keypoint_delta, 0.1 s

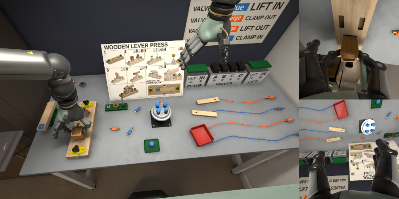R 189 320 423, 0 100 0, -100 0 -9, 126, tips 0 -75 145, 23 74 147, 0 74 147, -23 74 147. L -309 578 277, -8 96 -25, 99 11 8, 33, tips 0 26 144, 23 -78 145, 0 -24 146, -23 -79 145. Base. Camera 661, 0 79 62, 100 0 0

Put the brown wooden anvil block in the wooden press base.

R500500500 L500503500487497496517500499t500473489i500500500m500539480r500500500 B500500500
